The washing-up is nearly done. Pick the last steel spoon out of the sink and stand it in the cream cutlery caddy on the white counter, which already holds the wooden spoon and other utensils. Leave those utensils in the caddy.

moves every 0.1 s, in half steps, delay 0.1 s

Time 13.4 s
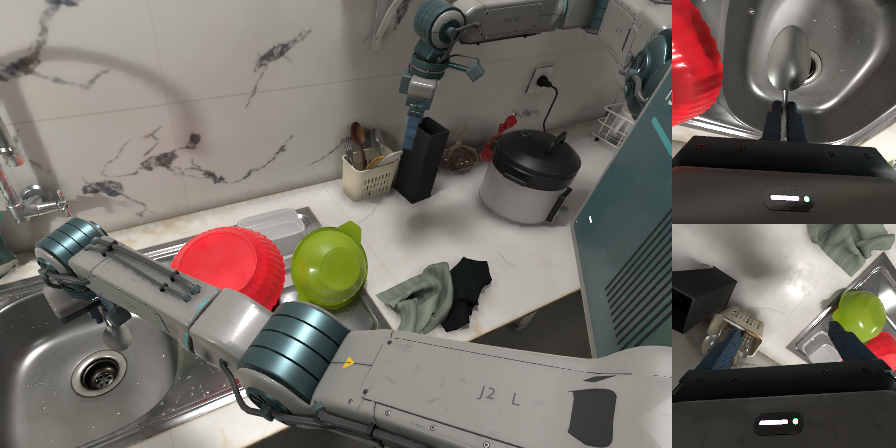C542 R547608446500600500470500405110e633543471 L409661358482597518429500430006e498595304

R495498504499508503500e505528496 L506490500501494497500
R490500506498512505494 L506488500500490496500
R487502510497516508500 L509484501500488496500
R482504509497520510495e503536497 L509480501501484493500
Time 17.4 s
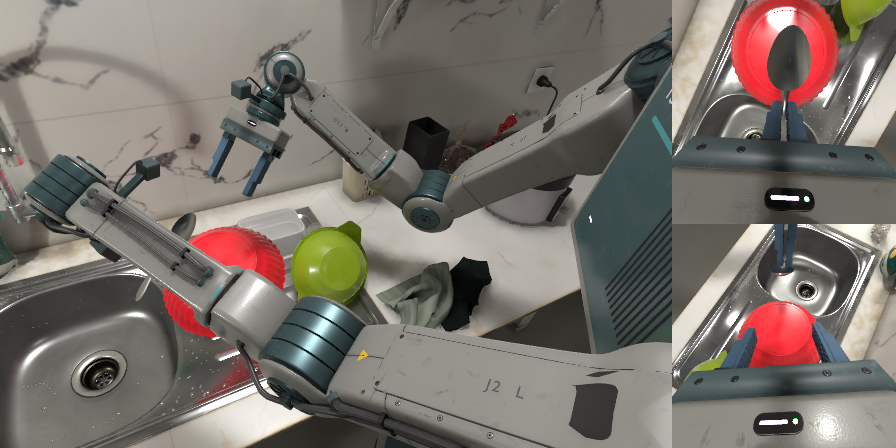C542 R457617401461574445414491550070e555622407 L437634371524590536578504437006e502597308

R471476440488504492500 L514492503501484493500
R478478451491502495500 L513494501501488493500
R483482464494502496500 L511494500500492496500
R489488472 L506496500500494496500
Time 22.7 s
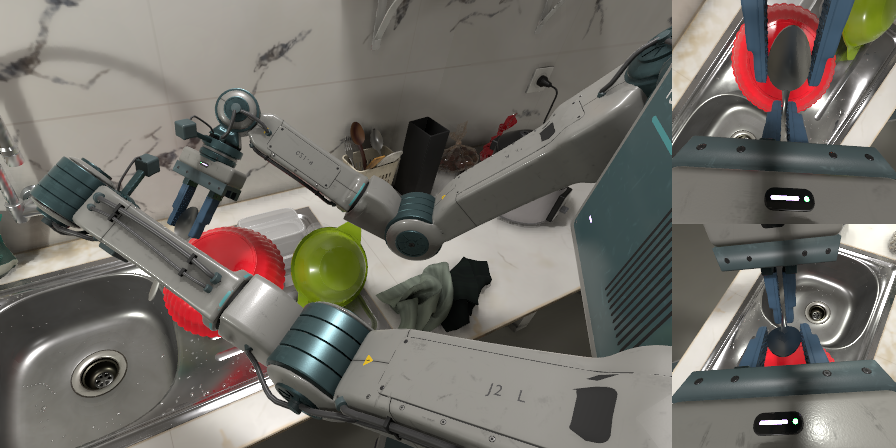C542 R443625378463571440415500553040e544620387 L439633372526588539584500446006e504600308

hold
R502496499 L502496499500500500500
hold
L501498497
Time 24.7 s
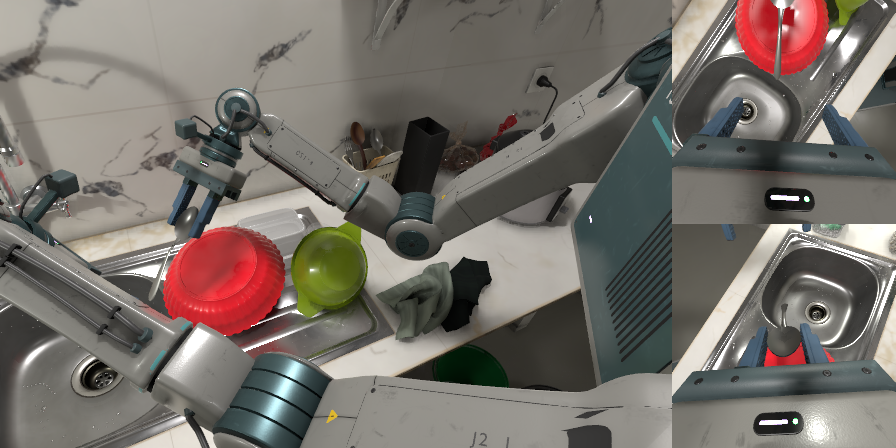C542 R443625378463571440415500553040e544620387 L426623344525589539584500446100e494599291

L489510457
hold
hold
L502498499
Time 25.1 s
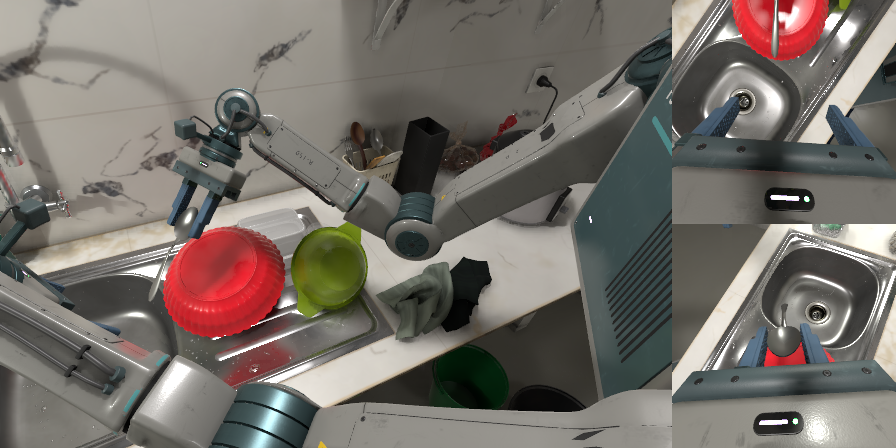C542 R443625378463571441415500553040e544620387 L423625335525588540585500447110e492600285

hold
hold
hold
hold
hold
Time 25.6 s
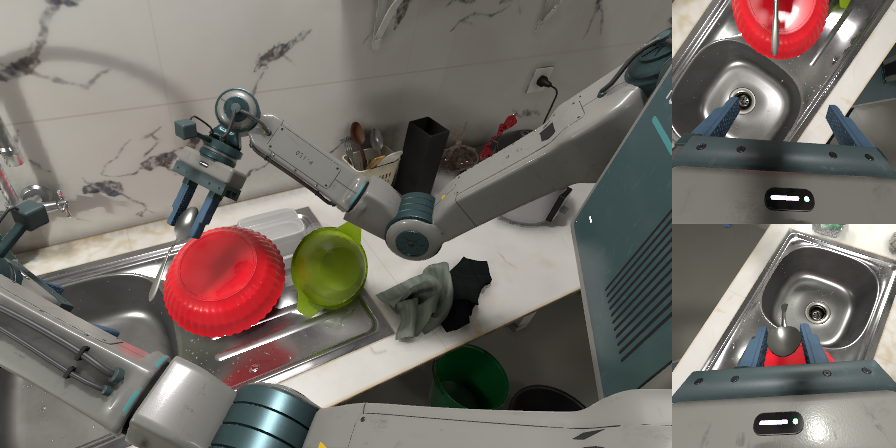C542 R443625378463571440415500553040e544620387 L422626335525588540585500447110e492600285

L504496500
hold
hold
L503498501
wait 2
R504496500
R505494502503500501500
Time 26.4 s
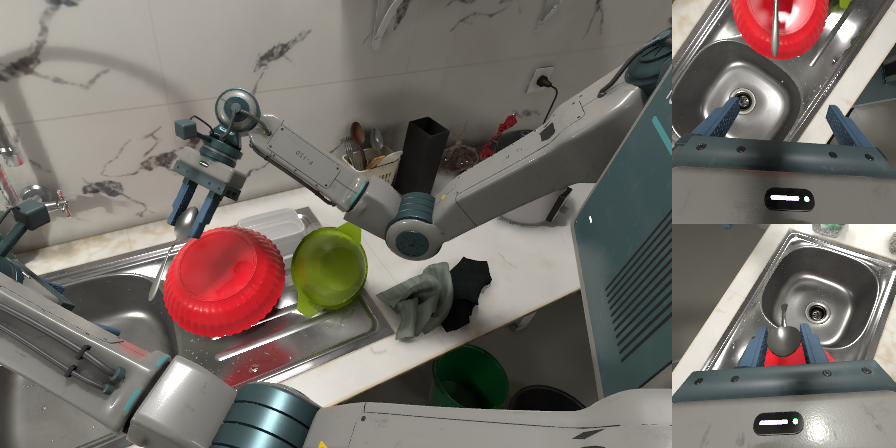C542 R443625378463571440415500553040e544620387 L423626335525588540585500447110e492600285

R509488507503498503500
R511484511506496504500
R516480517507494506500
R520478522509492505500
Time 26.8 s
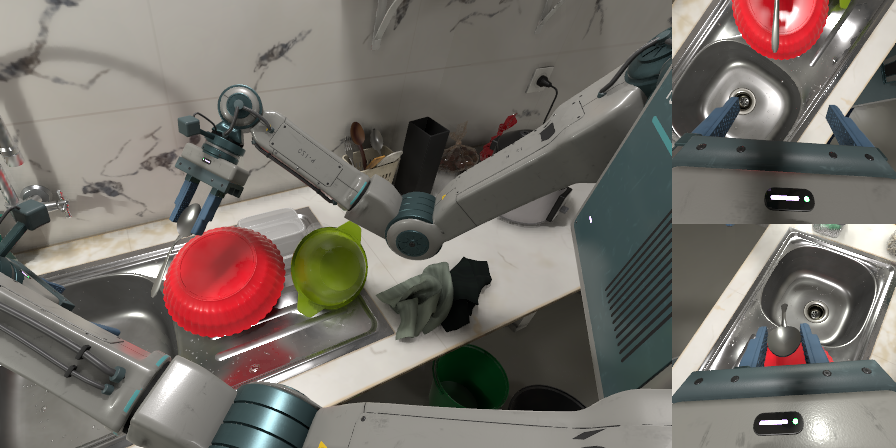C542 R444624380463572442415498552040e545621387 L423626335525588540585500447110e492600285

R524474527509492507500
R528470532512490508500
R531466539513490510500
R537466543515488511500
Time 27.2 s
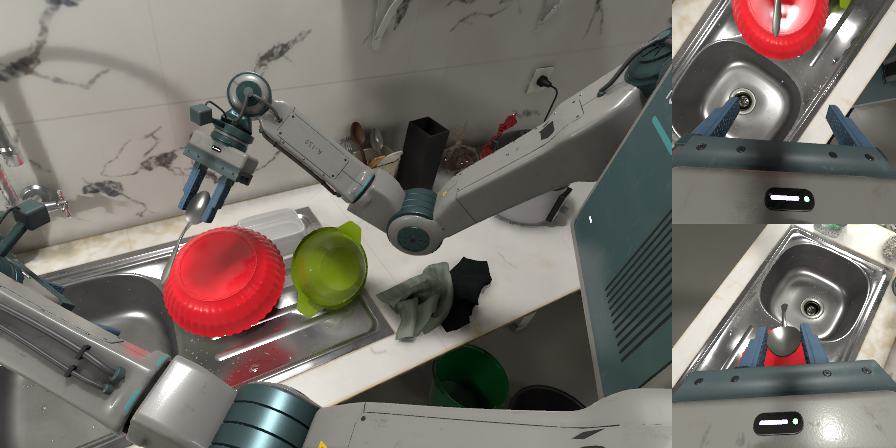C542 R448620384462574444413491548040e546621390 L423626335525588540585500447110e492600285

R542466550517488510500
R544466555517486510500
R548464558519486510500
R551464561520486511500
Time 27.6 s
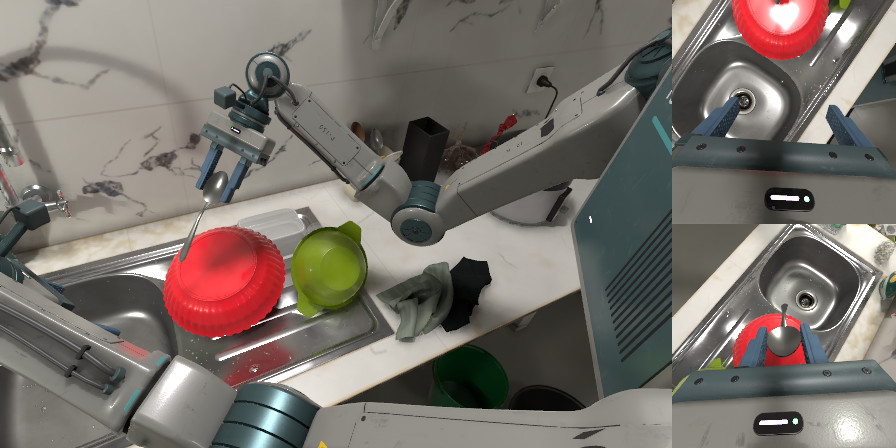C542 R455615393462577449410482540040e548621397 L423626335525588540585500447110e492600285

R555464566522486511500
R560466568522486511500
R563468569521486509500
R564472571521486509500
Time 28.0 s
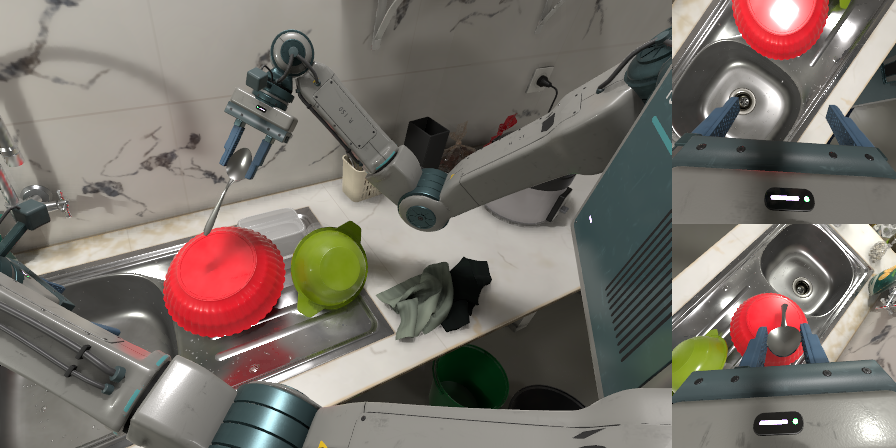C542 R463609404460580455409472530040e553621406 L423626335525588540585500447110e492600285

R564474573520488507500
R565476575520488507500
R566476577521488504500
R568476576521486504500
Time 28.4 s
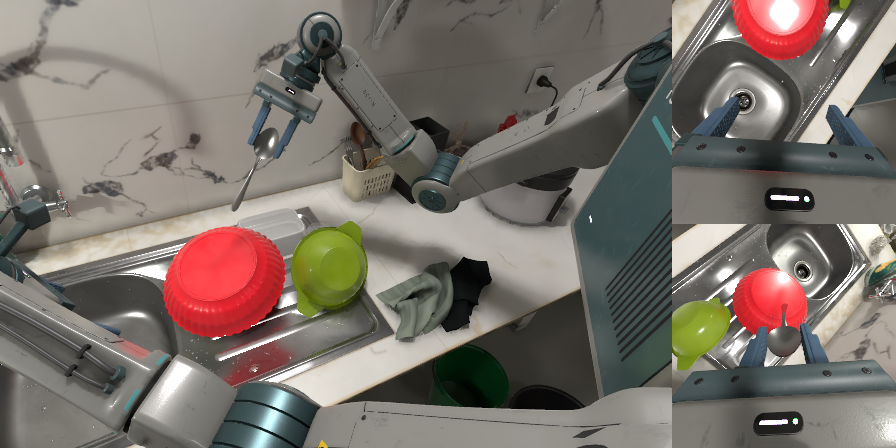C542 R474605416460583462408465520040e561619419 L423626336525588540585500447110e492600285

R568478576521486504500
R568482576520488502500
R566486577520488501500
R566488577520488501500
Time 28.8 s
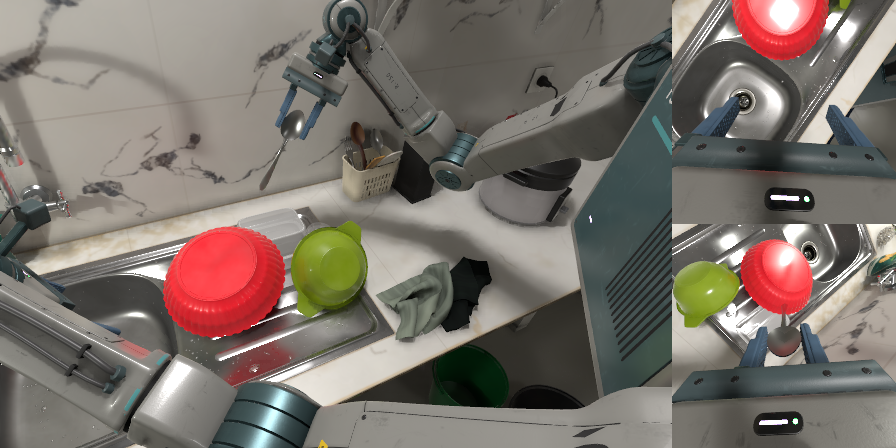C542 R485602429461587469408461508040e572615433 L423626336525588540585500447110e492600285

R565488575519488499500
R566488570519488499500
R564488571518488497500
R564492571517488495500
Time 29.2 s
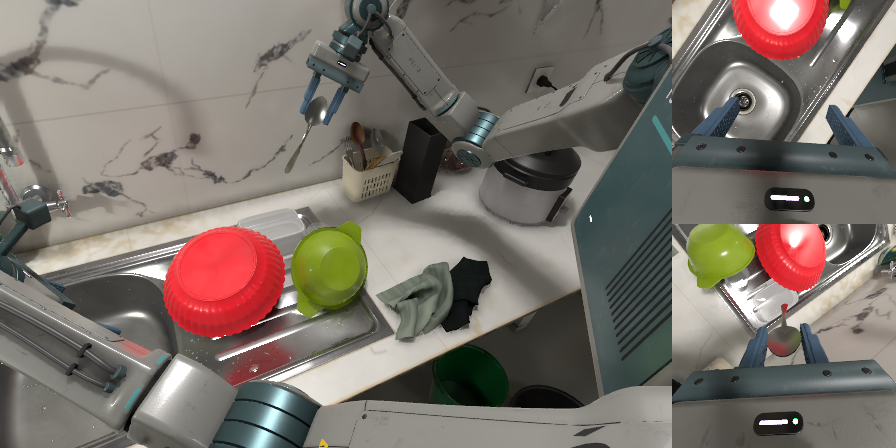C542 R495601442463590476408462498040e585608445 L423626336525588540585500447110e492600285

R564494571519488492500
R566490570519488492500
R570486571519488494500
R513494499500500500505 L511490500
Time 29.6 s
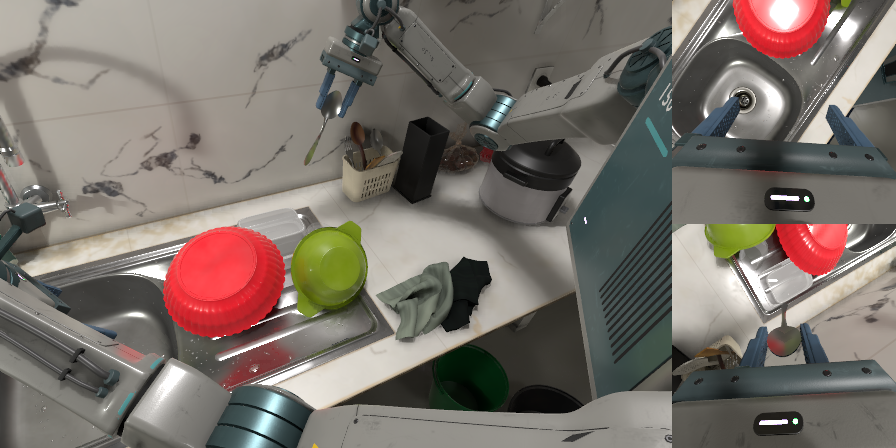C542 R502602450468593481407465490039e596601454 L421626335525588540585500447110e492600285

R513494501 L510494498
hold
R509494501501500502500
hold
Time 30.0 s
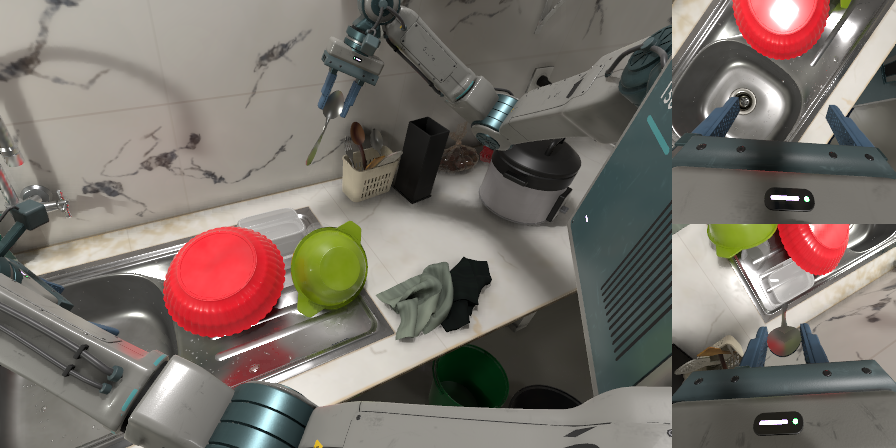C542 R503602451468593480407466490039e597601454 L422626336525588540584500446110e492600285

L504496494
R502496495503500501500 L502496495
R502500495
R502506495507500501500
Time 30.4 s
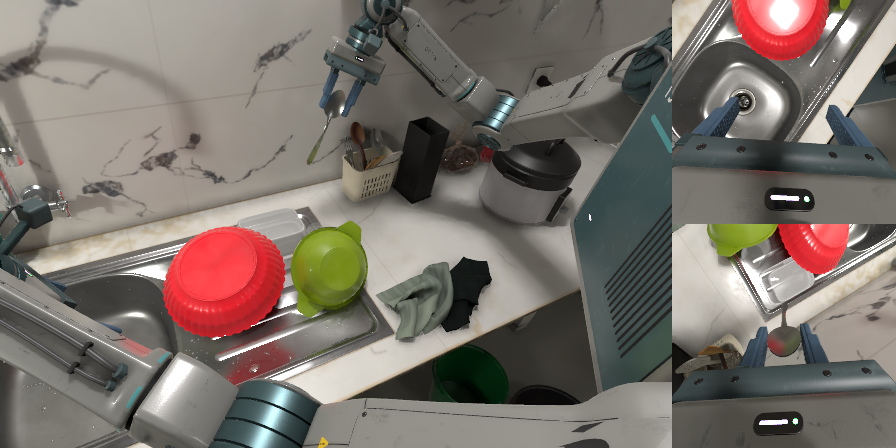C542 R504602451467593481407465490039e596601454 L423626336525588540584500446110e492600285

R502512495509498501500
R502520499513498501500
R503524501515496500500
R508526503519496499500
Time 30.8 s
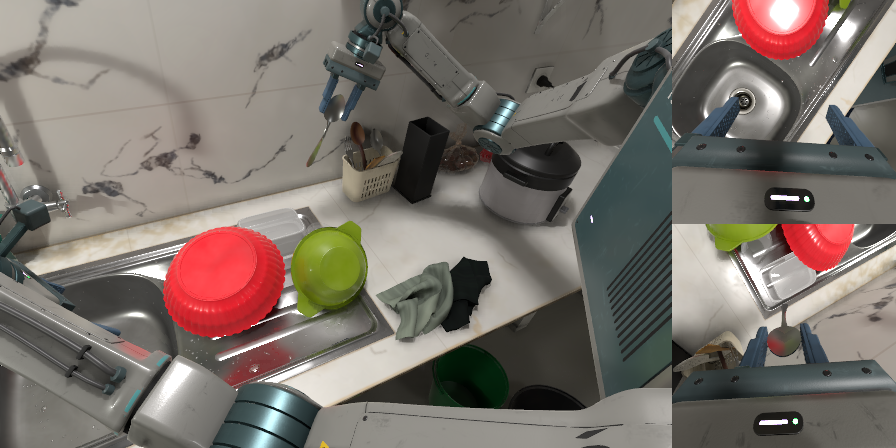C542 R504605451467593486407465487039e597603452 L423626335525588540585500447110e492600285

R512526504522494500500
R518524506524494496500 L503496497
R519522510526492496500
R522518512526492494500
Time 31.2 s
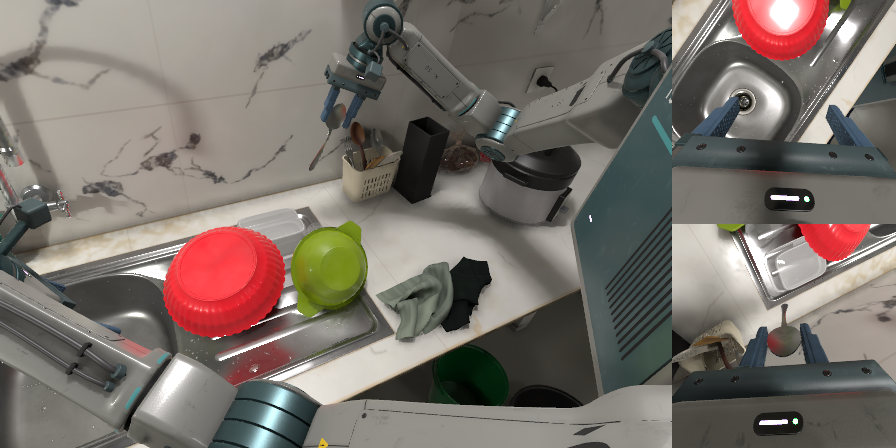C542 R505609452468595496407468480039e598606450 L423626336525588540585500447110e492600285

R526516515527490493500
R531514518527490491500 L501498497
R535512518527490491500
R539508521526490489500
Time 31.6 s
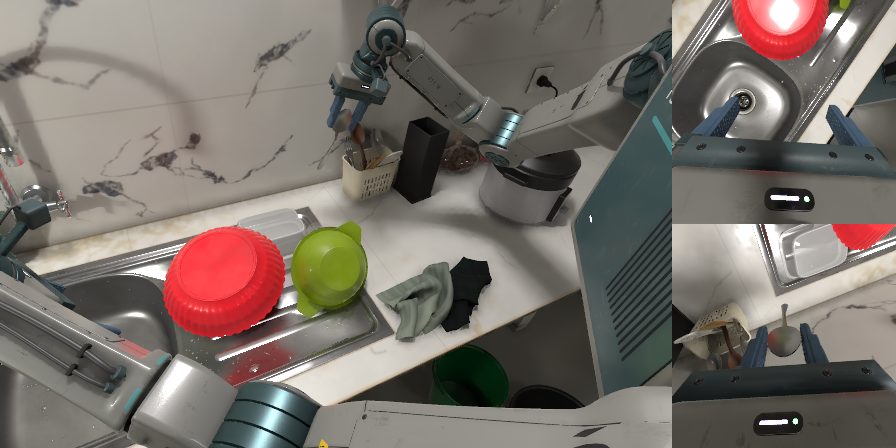C542 R509613455472596509407476471039e601608448 L423626336525588540585500447110e492600285

R540504523526488489500
R542504524523488488500
R543504526523488486500
R544504527521490487500
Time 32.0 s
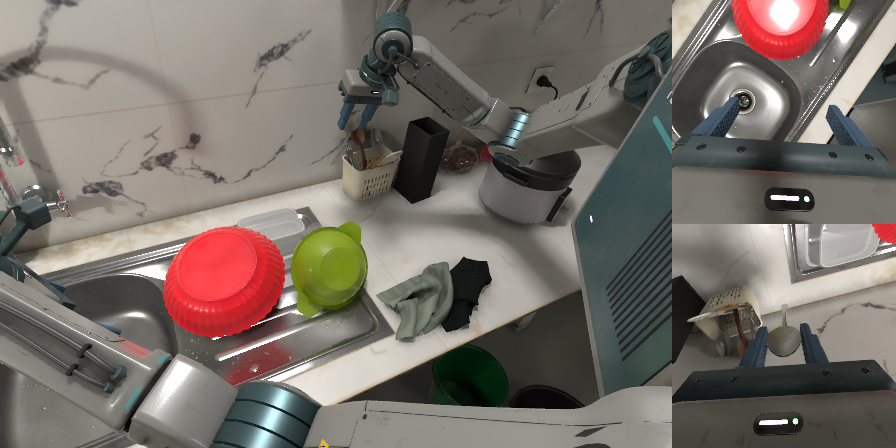C542 R516614459477595521409486462039e606608449 L423626336525588540585500447110e492600285

R544502529521490487500
R546502529519490488500
R548500528518490486500
R548500528516490487500
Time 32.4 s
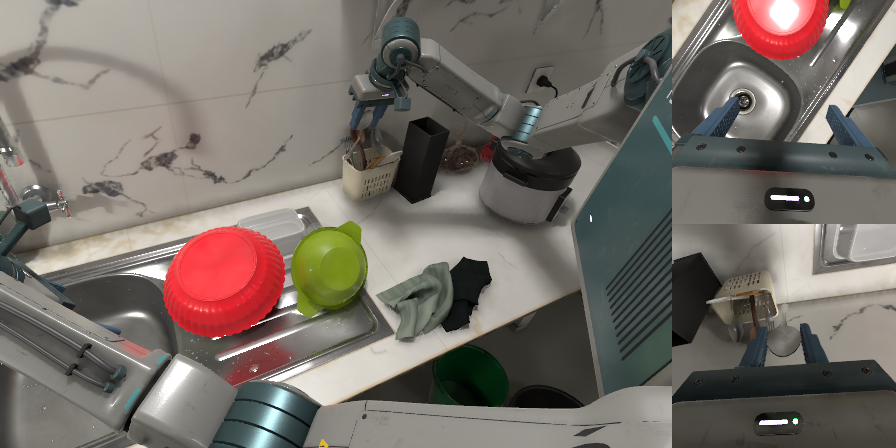C542 R523615464483594530410498456039e612605452 L423626336525588540585500447110e492600285

R548500528514490488500
R546502527513490488500
R546504527511492489500
R543506526509494490500
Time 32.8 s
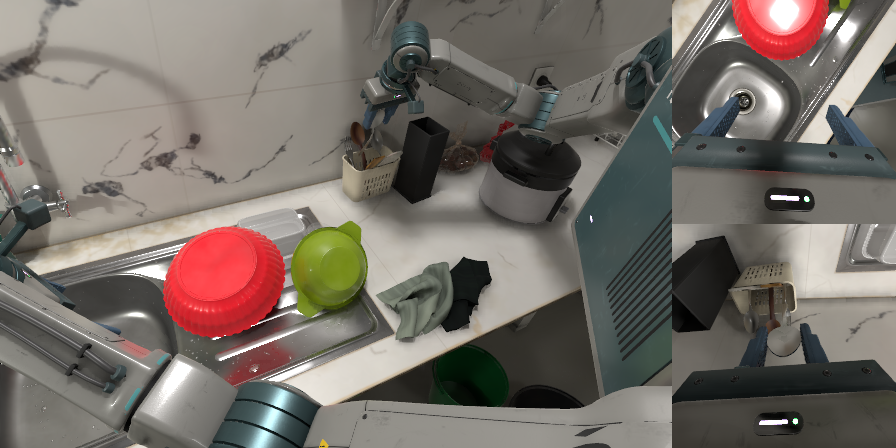C542 R530616469487592537413508451039e621597456 L423626336525588540585500447110e492600285

R541508526507496491500
R536508524505496491500
R533510523501496493500
R527510519
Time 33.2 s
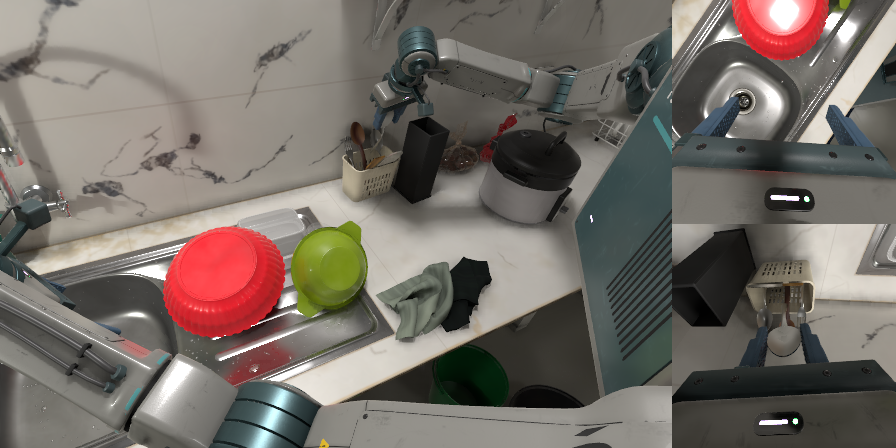C542 R536618473491591541415515449039e629587460 L423626336525588540585500447110e492600285

R525510518498498496500
R520510511498500496500
R516510508497500497500
R512508504
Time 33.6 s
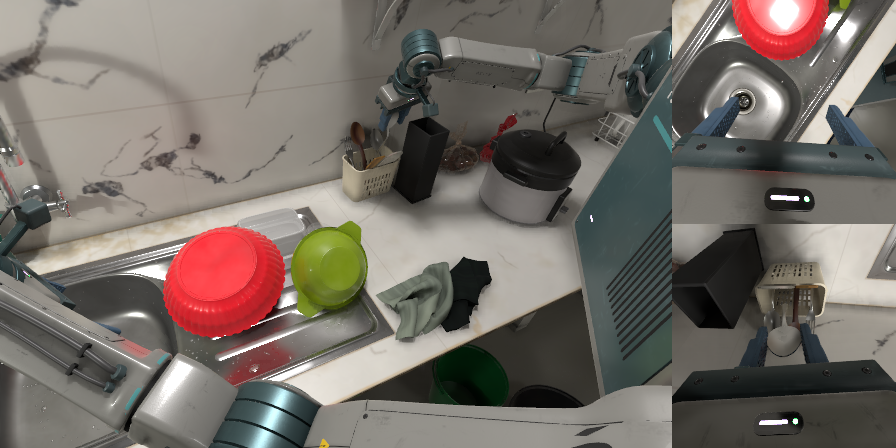C542 R540621476493592540416516448039e634577464 L423626336525588540585500447110e492600285

R508504503
hold
hold
hold
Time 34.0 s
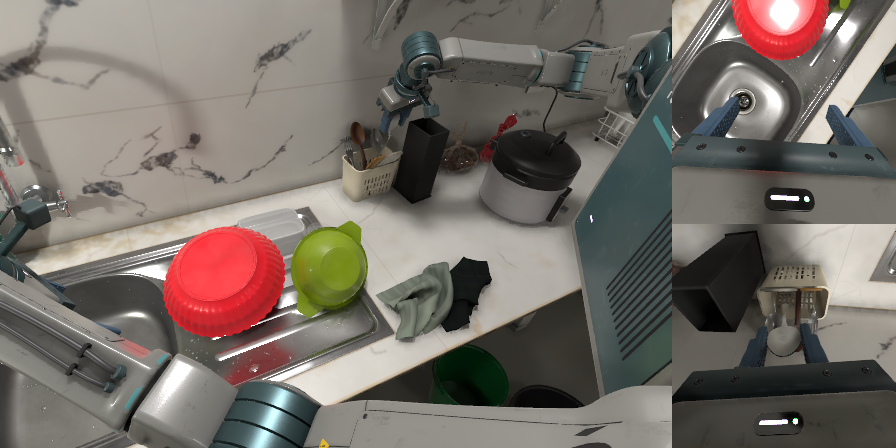C542 R541622477494592539416516448039e635575464 L423626336525588540585500447110e492600285

hold
hold
R504494498
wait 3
R503496497
R504498498
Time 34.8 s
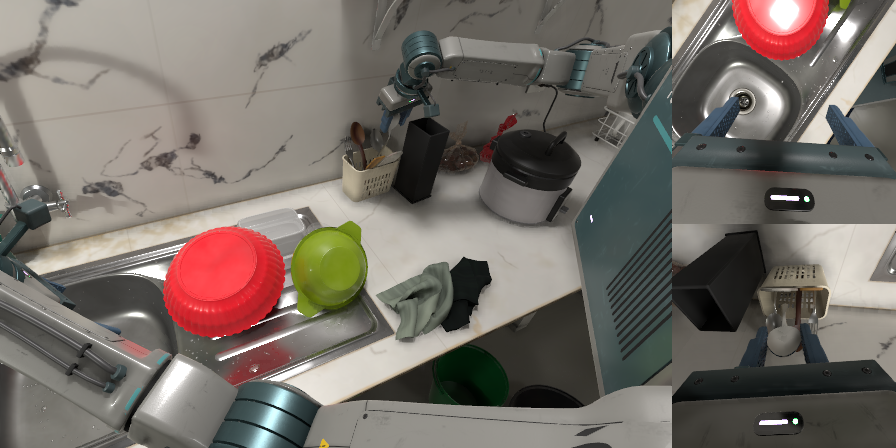C542 R541622477494592539416516448039e635574465 L423626336525588540585500447110e492600285

R504502498
R504506500
R505508502
R503510503
R503510503
